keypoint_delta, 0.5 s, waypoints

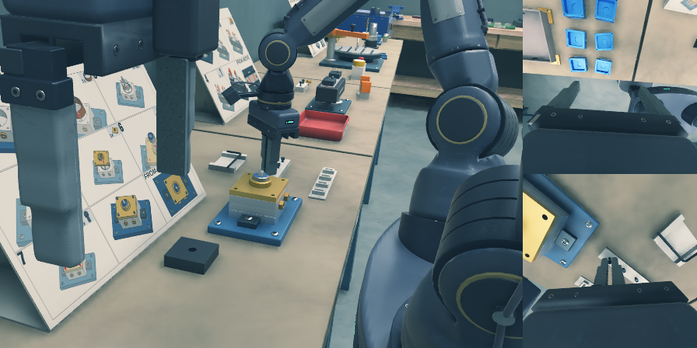R 40 361 959, 0 100 0, -49 0 87, 6. L -65 119 268, 0 100 0, 28 0 96, 110. Base. Camera 402, 2 36 93, 100 -7 0

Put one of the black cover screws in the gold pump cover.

R507448460500500508498500492 L500500500501500500501500500 B500500500
